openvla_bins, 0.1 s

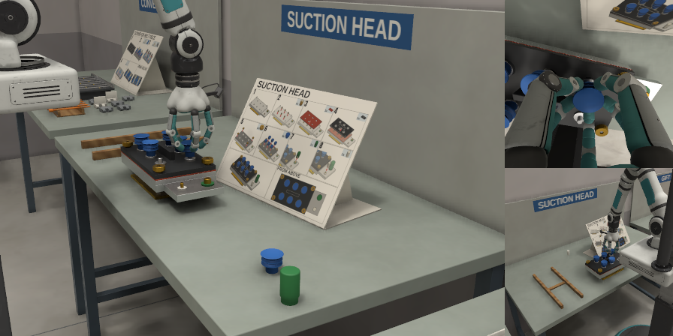R -159 -63 1475, 0 94 33, -21 33 -92, 36, tips 0 -26 147, 24 -8 147, 15 21 147, -16 22 147, -25 -9 146. Base. Camera 526, 0 -95 -31

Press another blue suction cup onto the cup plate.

128 128 128 128 130 129 34 128 128 128 128 128 128 128 128 128 128 128 128 128 128 128 128 128 128
